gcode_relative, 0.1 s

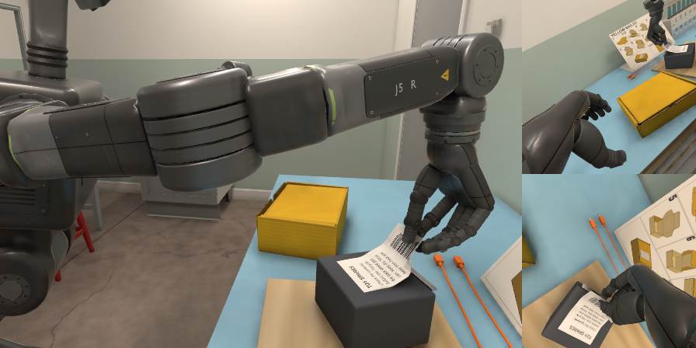R 574 -397 134, -53 0 -85, 85 0 -53, 0, tips 17 42 124, 25 51 125, 2 51 125, -13 47 122, -28 49 109. L 533 123 179, 3 -36 -93, -74 62 -26, 70, tips 15 -4 124, 21 -90 125, 4 -90 125, -13 -90 122, -28 -92 108. Base. Camera 260 -775 356, 24 93 -29, 97 -25 0

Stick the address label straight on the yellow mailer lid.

T1 G91 G1 X-3.6 Y0.4 Z8.2
T2 G91 G1 X0.0 Y0.0 Z0.0 A0.0 B0.0 C0.0 S70.5
